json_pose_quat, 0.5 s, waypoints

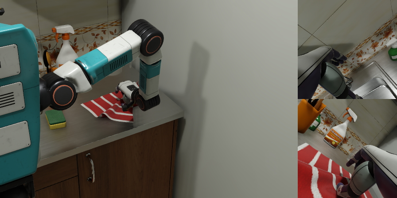R 345 -576 33, 57 0 -82, 82 0 57, 27, tips 15 16 122, 16 80 123, 6 36 86, -9 31 77, -18 32 69. L 563 -97 309, 0 0 -100, -100 0 0, 93, tips 15 10 122, 21 -103 119, 4 -105 123, -13 -106 119, -28 -102 98. Camera -1085 204 1086, 70 -46 -54, -53 -85 3
{"right": {"position": [0.345, -0.576, 0.033], "rotation": [0.212, 0.675, 0.674, 0.214], "gripper": 0.027, "thumb": [0.015, 0.016, 0.122], "index": [0.016, 0.080, 0.123], "middle": [0.006, 0.036, 0.086], "ring": [-0.009, 0.031, 0.077], "little": [-0.018, 0.032, 0.069]}, "left": {"position": [0.563, -0.097, 0.309], "rotation": [0.000, 0.707, -0.707, 0.000], "gripper": 0.093, "thumb": [0.015, 0.010, 0.122], "index": [0.021, -0.103, 0.119], "middle": [0.004, -0.105, 0.123], "ring": [-0.013, -0.106, 0.119], "little": [-0.028, -0.102, 0.098]}}

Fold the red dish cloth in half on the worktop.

{"right": {"position": [0.304, -0.577, 0.032], "rotation": [0.211, 0.675, 0.674, 0.213], "gripper": 0.040, "thumb": [0.015, 0.006, 0.122], "index": [0.016, 0.085, 0.122], "middle": [0.006, 0.036, 0.087], "little": [-0.017, 0.033, 0.070]}}
